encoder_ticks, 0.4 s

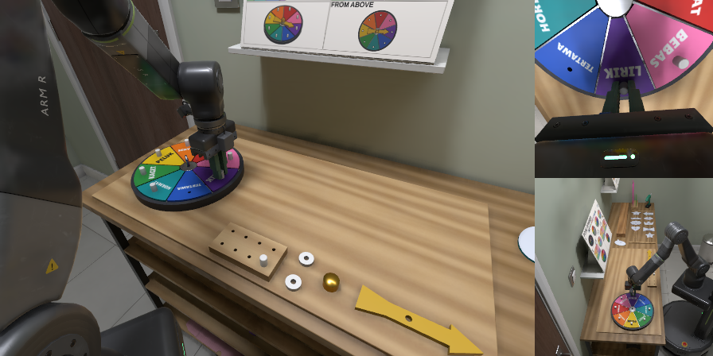R joints -62 42 91 0 48 -62, 341 397 54, 0 0 -100, 82 57 0, 12. Torso joints 405. Base. Camera 241 -153 444, 30 73 -61, 91 -41 -5
1338,2527,3078,2047,2589,1339,12,405,0,0,2048

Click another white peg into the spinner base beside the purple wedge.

1338,2534,3078,2047,2582,1340,0,405,0,0,2048
